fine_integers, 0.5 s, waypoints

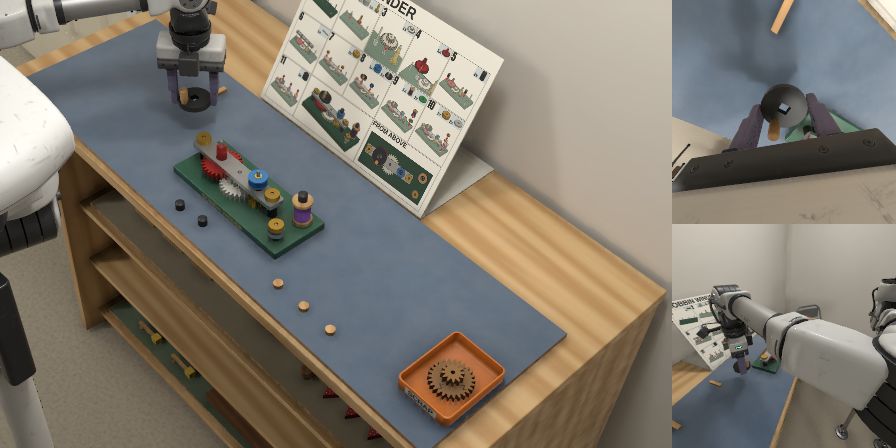R 697 177 87, 0 0 -100, 67 -75 0, 57. Base. Camera -184 -929 1235, 53 45 -72, 69 -72 5
69749,17672,8705,29349,11196,19,5697,0,0,0

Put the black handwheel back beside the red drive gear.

67898,13397,13292,29354,11208,-13,5312,2,1,0
